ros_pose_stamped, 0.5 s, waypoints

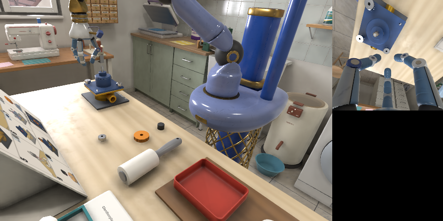R 499 -392 171, 0 1 -100, 100 -8 0, 35, tips 0 -26 147, 22 13 147, -22 13 146. Base. Camera 801 448 410, -60 -64 -48, -75 65 6
pose: {position: {x: 0.4990, y: -0.3921, z: 0.1708}, orientation: {x: -0.734, y: -0.680, z: -0.003, w: 0.004}}
gripper: {position: 0.0353}
thumb: {thumb_x: 0.0000, thumb_y: -0.0257, thumb_z: 0.1466}
index: {index_x: 0.0223, index_y: 0.0127, index_z: 0.1469}
middle: {middle_x: -0.0220, middle_y: 0.0129, middle_z: 0.1462}
base: {forward: 0.0000, left: 0.0000, turn_left: 0.000}

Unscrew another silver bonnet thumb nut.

pose: {position: {x: 0.4976, y: -0.3974, z: 0.0855}, orientation: {x: -0.761, y: -0.649, z: 0.002, w: -0.001}}
thumb: {thumb_x: 0.0000, thumb_y: -0.0258, thumb_z: 0.1465}
index: {index_x: 0.0224, index_y: 0.0128, index_z: 0.1469}
middle: {middle_x: -0.0218, middle_y: 0.0129, middle_z: 0.1462}
base: {forward: 0.0000, left: 0.0001, turn_left: 0.000}
